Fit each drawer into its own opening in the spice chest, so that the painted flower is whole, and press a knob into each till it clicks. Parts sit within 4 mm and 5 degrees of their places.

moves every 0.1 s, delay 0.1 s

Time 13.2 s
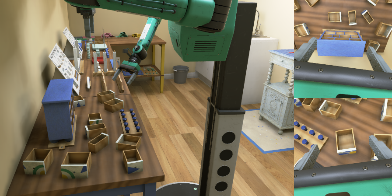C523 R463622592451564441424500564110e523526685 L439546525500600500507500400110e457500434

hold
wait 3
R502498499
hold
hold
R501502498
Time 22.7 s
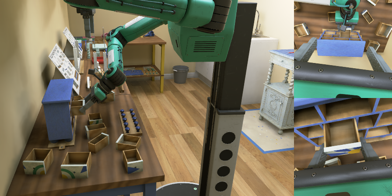C523 R423628517425565484479500598068e458566614 L439546524500600500507500400110e457500434

R496499499
R496500499
R496500499
R496499500
R496499499
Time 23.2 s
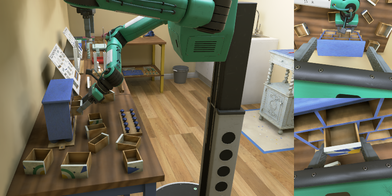C523 R421628516425565485480500598068e458565613 L439546524500600500507500400110e457500434

R495500499
R496500499
R497500500
R496500500
R495500499
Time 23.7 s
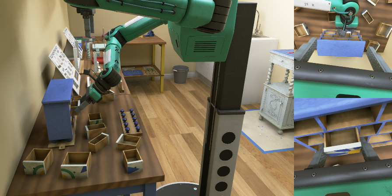C523 R418628515425565484479500598068e458565613 L439546524500600500507500400110e457500434

R496500500500501500500
R497500500
hold
hold
hold
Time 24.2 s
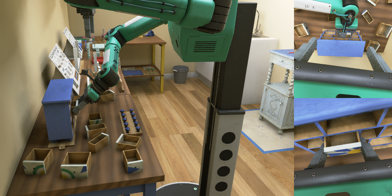C523 R416628515425565485480500598068e457564612 L439546524500600500507500400110e457500434

R500500501500500500514
R500500501500500500508
hold
hold
R504499500
R507499500
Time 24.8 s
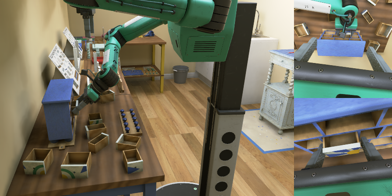C523 R416629515425565485480500598076e457564612 L439546525500600500507500400110e457500434

R511499501
R514500503
R515500504
R512499503
R508499500
